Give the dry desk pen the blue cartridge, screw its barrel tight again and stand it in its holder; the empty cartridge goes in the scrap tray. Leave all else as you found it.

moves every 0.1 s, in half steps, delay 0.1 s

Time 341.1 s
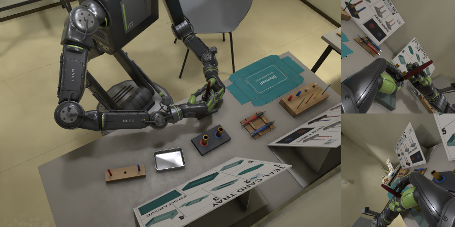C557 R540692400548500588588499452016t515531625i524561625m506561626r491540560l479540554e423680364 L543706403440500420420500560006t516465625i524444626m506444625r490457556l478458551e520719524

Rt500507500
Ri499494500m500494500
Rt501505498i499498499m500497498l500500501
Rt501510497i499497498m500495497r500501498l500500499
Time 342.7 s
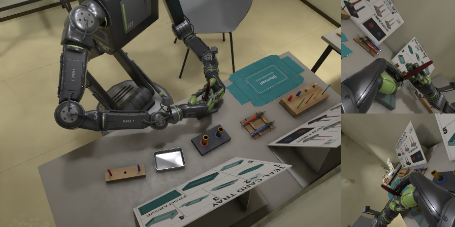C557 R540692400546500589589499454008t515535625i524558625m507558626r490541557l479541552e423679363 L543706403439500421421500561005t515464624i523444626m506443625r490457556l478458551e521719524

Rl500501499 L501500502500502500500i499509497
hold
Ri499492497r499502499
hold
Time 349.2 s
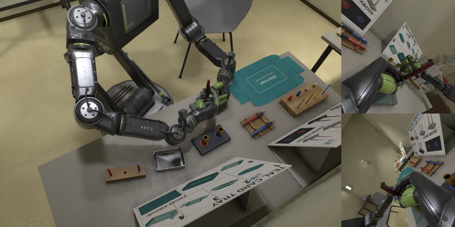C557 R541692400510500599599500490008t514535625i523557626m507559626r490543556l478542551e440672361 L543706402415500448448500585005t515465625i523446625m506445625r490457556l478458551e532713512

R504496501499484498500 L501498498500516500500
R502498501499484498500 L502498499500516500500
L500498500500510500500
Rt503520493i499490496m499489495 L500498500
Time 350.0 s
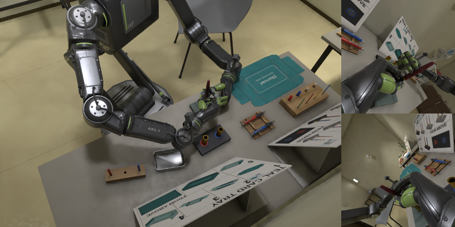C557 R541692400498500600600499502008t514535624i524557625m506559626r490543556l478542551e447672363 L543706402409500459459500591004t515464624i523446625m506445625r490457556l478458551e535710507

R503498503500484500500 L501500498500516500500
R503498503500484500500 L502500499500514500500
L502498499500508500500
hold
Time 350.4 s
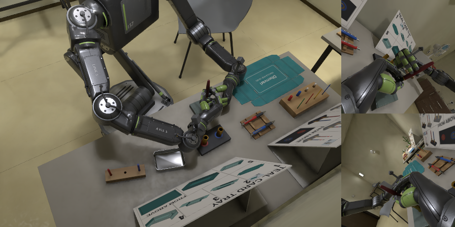C557 R541692400487500599599499513008t514535624i524557625m506559626r490543556l478542551e454672365 L543706402405500469469500595004t515464624i523446625m506445625r490457556l478458551e538706502

hold
L499498502
hold
hold
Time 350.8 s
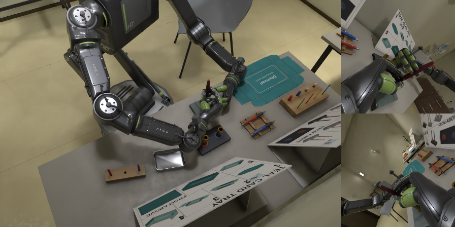C557 R541692400487500599599499513008t514535624i524557625m506559626r490543556l478542551e454672365 L543706402405500470470500595004t515464624i523446625m506444625r490457556l478458551e538706502

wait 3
Rt504520493
hold
Lt502479492i499507498m500507497
Rt503518494i498492497m499490495 Lt501490497i500503499m500503499
Rt503516495i498493498m499491496 Lt500501500i500500499m499500500
Rt503515495 Lt500502500i499498500m499498500
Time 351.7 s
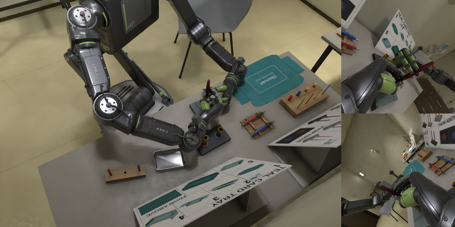C557 R541692400487500599599499513008t515535625i524557625m506559626r490543556l478542551e454672365 L543706402405500469469500595005t515464624i523445626m507444625r490457556l478458551e538706502

Ri499494498 Lt500504500i500496500m500496500
Rt503514495m500492496 Lt500510499i500487500m500488499r500501502l500501502
Rt502514496 Lt500515499i500485500m500486500r500503504
Rt502513496 Lt500509500i500489500m500490500r500502506l501502505
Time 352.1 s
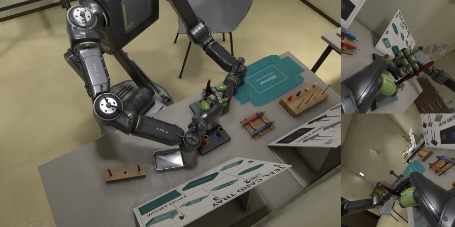C557 R541692400487500599599499513008t515535625i524558626m506558626r490543556l478542551e454672365 L543706402405500469469500595021t515472624i523437625m506436625r490458557l478459552e538706502

Rt501513496m500493497 Lt500503500r500501504l500501504
Ll500500503
Lt500499500r500500502l500500502
L501496504
L507496504r500500502
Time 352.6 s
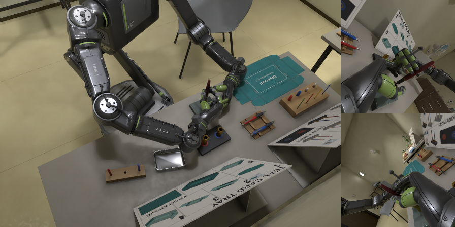C557 R541692400487500599599499513008t515534625i524558626m507558626r490543556l478542551e454672365 L543706402405500469469500595034t515478624i523429626m506429625r490460562l478460557e538706502

L511498503r500500502l501500501
L512498505r500500502
L512496507501496498500
L515498508505488495500r500500501l500501501
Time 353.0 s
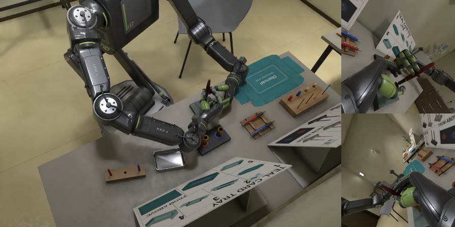C557 R541692400487500599599499513008t515534625i524558626m507558626r490543556l478542551e454672365 L545706402405500470470500595034t515478624i523429626m506429625r490460565l479460558e539705501

L512498515508478492500
L510494520509470489500
L504494524510466485500
L500492523510466485500
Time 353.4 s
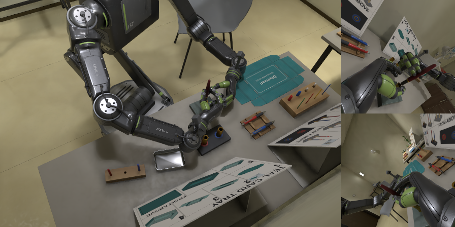C557 R541692400487500599599499513008t515534625i524558626m507558626r490543556l478542551e454672365 L548706404411508456455497589034t515478624i523429626m506429625r490460566l479461559e539708511

L498492523509466487500
L498494521509468487500
L498494521509472487500
L497494519508474490500
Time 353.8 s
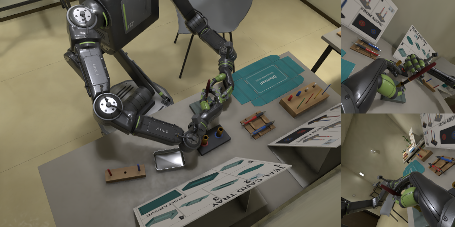C557 R541692400487500599599499513008t515534625i524558626m507558626r490543556l478542551e454672365 L549706408427521436433497575034t515478624i523429626m506429625r490460566l478461559e537710526

L498494515506476490500
L497496511506480492500
L498496507503488495500
hold
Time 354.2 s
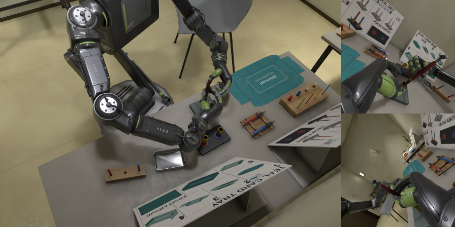C557 R541692400487500599599499513008t515534625i524558626m507558626r490543556l478542551e454672365 L549705411441530425421499561034t515478624i523429626m506429625r490460566l478461559e534711532

L501498502
hold
hold
R499498502
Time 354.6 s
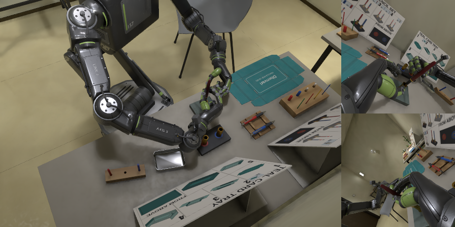C557 R541692400487500599599499513008t515534625i524558626m507558626r490543556l478542551e454672365 L549705412443531424420500560034t515478624i523429626m506429625r490460566l478461559e533712533

R501500502501500502500
R502502501
R504500501501500502500
R502502501501500502500t500513496i499495498
R500504500
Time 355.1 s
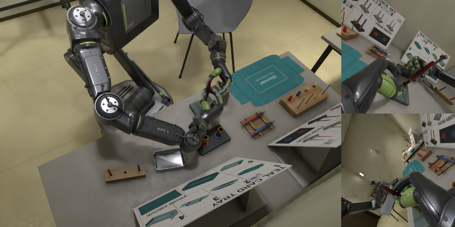C557 R542693401487500599599501513008t515534625i524558626m507558626r490543556l478542551e455672365 L549705412443531424420499560034t515478624i523429626m506429625r490460566l478461559e533712533

R498506501
R499506502
R499508502
R499508502
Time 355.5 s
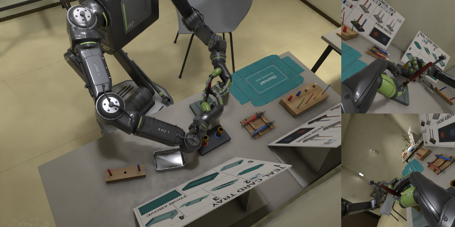C557 R542694400487499599599501513009t515534625i524558625m507558626r490543556l478542551e456673366 L549705412443531424420500560034t515478624i523429626m506429625r490460566l478461559e533712533

R501506502
R501504502
R501504502
R499504502
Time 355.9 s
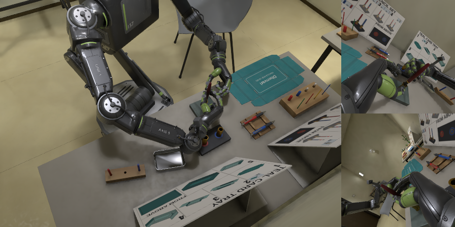C557 R543696400487499599599501513009t515534625i524558625m507558626r490543556l478542551e456674367 L549705412443531424420500560034t515478624i523429626m506429625r490460566l478461559e533712533

R499504502
R498502501
R499502502
R499502502
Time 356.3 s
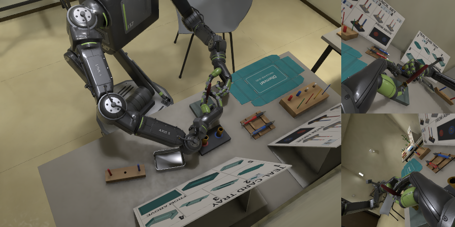C557 R542697401487499599599501513009t515534625i524558626m507558626r490543556l478542551e457674367 L549705412443531424420500560034t515478624i523429626m506429625r490460566l478461559e533712533

R499502502
R499498502
hold
R498498501
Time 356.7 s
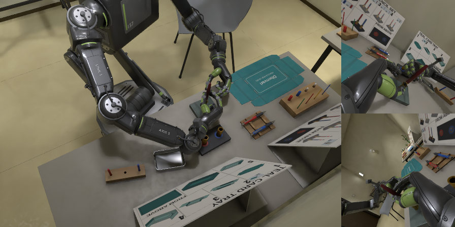C557 R542698401487499599599501513009t515534625i524558626m507558626r490543556l478542551e457674367 L549705412443531424420500560034t515478624i523429626m506429625r490460566l478461559e533712533

hold
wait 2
Li501499500
Lt500504501i500494501m500505497
Lt499515502i497482502m499517485
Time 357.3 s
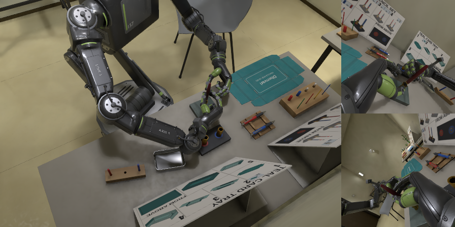C557 R542698401487499599599501513009t515534625i524558626m507558626r490543556l478542551e457674367 L549705412443531424420500560034t515478624i523429626m506429625r490460566l478461559e533712533

Lt500526501i494473500m499524469
Lt501527498i494475497m500521457
Lt501520497i495483496m501511469
hold
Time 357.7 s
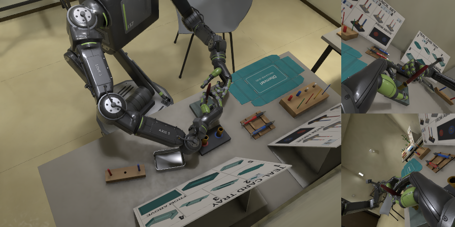C557 R542698401487499599599501513009t515534625i524558626m507558626r490543556l478542551e457674367 L549705412443531424420500560059t515502626i518402626m505454593r490460566l478461559e533712533

Li498497499m501500494
Lm500499496
Rt500509497i499496499m499496498 Lt499494501i499512502
Rt500503500i500499500m500499500 Lt500484502i500517502
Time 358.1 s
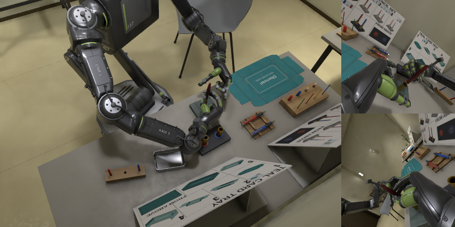C557 R542698401487499599599501513009t515534625i524558626m507558626r490543556l478542551e457674367 L549705412443531424420500560072t515512623i515394624m506457576r490460566l478461559e533712533

Rt500499500i500501500m500501500 Lt500484501i500515501
Rt500497500i500503500m500503500 Lt500488500i500511500
Rt500495499i500505499m500506499r500500501 Lt500491500i500511500
Rt500484499i500515500m500516499r500499502l500499501 Lt500488500i500512500
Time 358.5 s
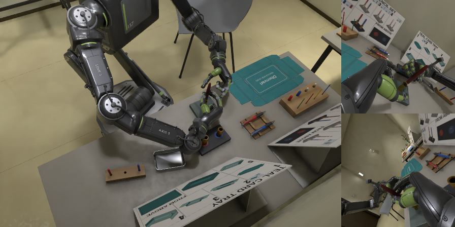C557 R542698401487500599599501513012t515533625i524560626m507560626r490543556l478542551e457674367 L549705412443531424420499560046t515495625i515412626m506456575r490460566l478461559e533712533

Rt500487500m500513500r500498506l501498505 Lt500488500i500511500
Ri499509500r500499504l500498504 Lt500490500i500512500
Rt500498500m500502500l501498504 Lt500491500i500506500
Rr500498503l501498503 Lt500491500i500506500
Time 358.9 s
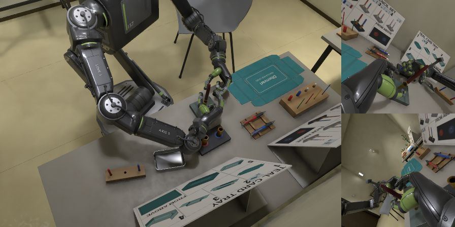C557 R542698401487499599599501513040t515519625i524574626m507574626r490541561l478540555e457674367 L549705412443531424420500560026t515482625i515427626m506456575r490460566l478461559e533712533

Rr500498504l501499503 Lt500499499i500504499
Lt501496498i501510498m500500498r500500498l500500499
Rr500500502 Lt500498499i500503499m500500499r501500500l501500500
Rr500501501l500501501 Lt500493499i500504499m500500499r500500499l501500499
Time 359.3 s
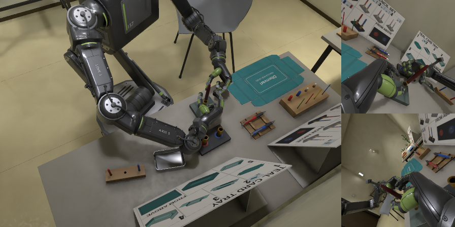C557 R542698401487499599599501513040t515519624i523574625m507575625r490539564l479538558e457674367 L549705412443531424420500560016t515476624i516434625m506456574r490460566l478461559e533712533

Rr500501501 Lt500491499i500506499m500500497r500500497l501500497
Lt499499501i499498501m500500501r500500501l500500501
Rl500500501 Lt500501501i500500501m500500501r500500501l500500501
Lt500504501i499495501m500500502r500500502
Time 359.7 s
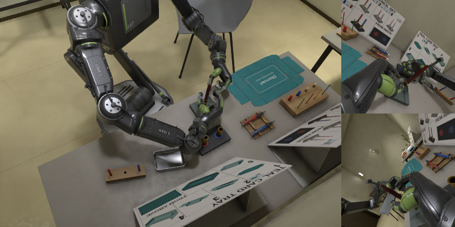C557 R542698401487499599599501513040t515519624i523574625m507575625r490540566l479539559e457674367 L549705412443531424420499560006t515469623i516439624m506457572r490460564l479461557e533712533

R500496500 Lm500500501r500500501l500500501
R499490498
R499484498
R499480496 Li500499500
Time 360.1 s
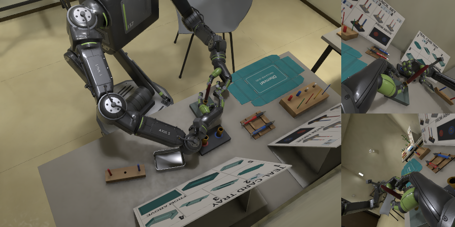C557 R543697400487500599599501513040t515519624i523574625m507575625r490540566l479539560e457674367 L549705412443531424420499560012t515472624i515435625m506457574r490460566l479461560e533712533

R498476494499504496500
R498472492495510491500
R496472493494518485500
R496470493495524481500
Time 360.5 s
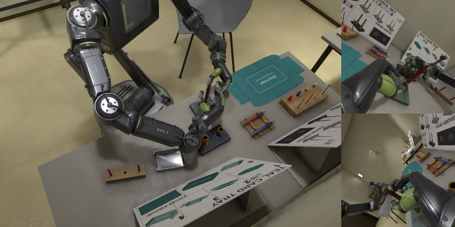C557 R543692399491501600600498509040t515519624i523574625m507575625r490540566l479539560e454672365 L549705412443531424420499560012t515473624i515434625m506457574r490460566l479461560e533712533

R494468493493526481500
R492466494491528482500
R492462492491530482500
R494462493491530484500
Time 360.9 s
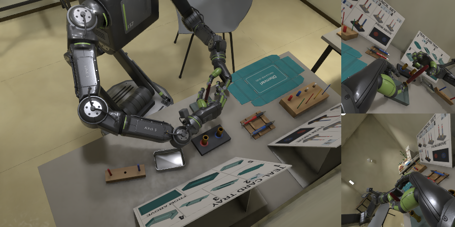C557 R542686397511507599598484491040t515519624i523574625m507575625r490540566l479539560e442671361 L549705412443531424420500560012t515473624i515434625m506457574r490460566l479461560e533712533

R497460495490530484500
R497464497490530486500
R496466499489532491500
R494468502488532495500
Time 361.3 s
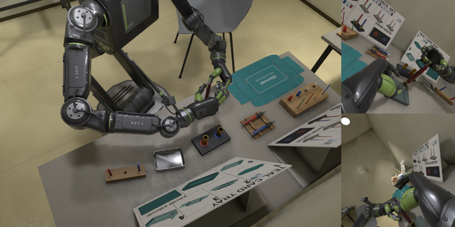C557 R543678395534512593591471470040t515519624i523574625m507575625r490540566l479539560e431672360 L549705412443531424420500560012t515473624i515434625m506457574r490460566l479461560e533712533

R493470504487532497500
R491476506484532500500
R492478508483530505500
R492482508482528509500
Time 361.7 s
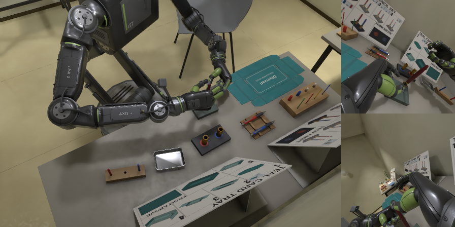C557 R542672395556521580581465452040t515519624i523574625m507575625r490540566l479539560e421671360 L549705412443531424420500560012t515473624i515434625m506457574r490460566l479461560e533712533

R492484510480526512500
R492488510479522516500
R493490512479520520500
R495492512479518522500 L498498499
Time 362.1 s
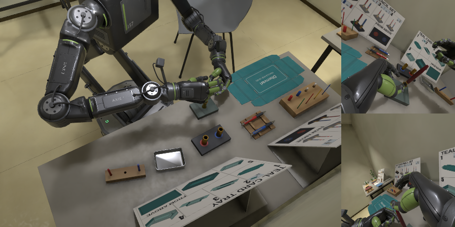C557 R541670396568537564574464443040t515519624i523574625m507575625r490540566l479539560e418662358 L549705411443531424420499560012t515473624i515434625m506457574r490460566l479461560e534712533

R497496511477514523500 L497500497
R498496509478510525500 L495502495
R499496511478506527500 L494502493
R501496510477502529500 L495502495
